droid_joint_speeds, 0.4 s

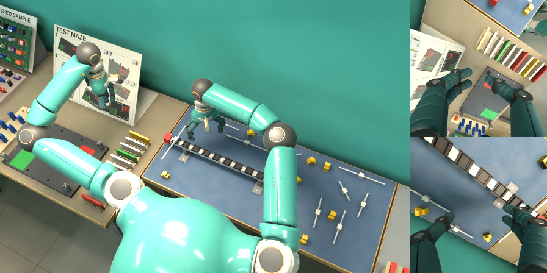R joints 142 16 -88 67 114 -85 -49, 467 165 100, 0 1 -100, -61 79 1, 87, tips 0 -53 145, 12 52 147, -12 51 146. L joints 139 120 -81 105 -70 115 -135, 362 487 218, 0 0 -100, -90 -44 0, 24, tips 0 21 145, 12 -20 147, -12 -20 147. Torso joints 337. Base. Camera -244 -263 1262, 49 30 -82, 45 -89 -5

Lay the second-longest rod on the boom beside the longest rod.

[-0.25, 0.42, 0.06, 0.34, -0.21, 0.01, -1.25, 0.30, 0.000, 0.000, 0.000, 0.000, 0.000, 0.000, 0.000, 0.000, 0.000, 0.00, 0.00, 0.00, 0.00, 0.00, 0.00, 0.00, 0.81, 0.000, 0.000, 0.000, 0.000, 0.000, 0.000, 0.000, 0.000, 0.000, 0.000, 0.000, 0.000, 0.000]
